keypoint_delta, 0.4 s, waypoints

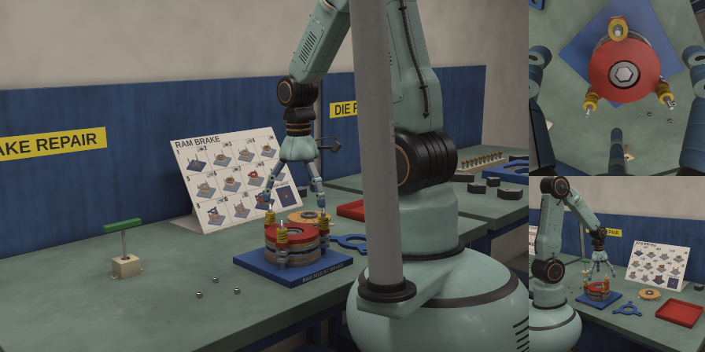R 79 320 1236, 1 100 1, -47 1 -88, 142, tips 0 -82 146, 71 41 146, -71 41 147. Base. Camera 491, -1 21 98, 100 3 0

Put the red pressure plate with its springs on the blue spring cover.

R478564488503503492490496499t500500501i500500500m498501500 B500500500
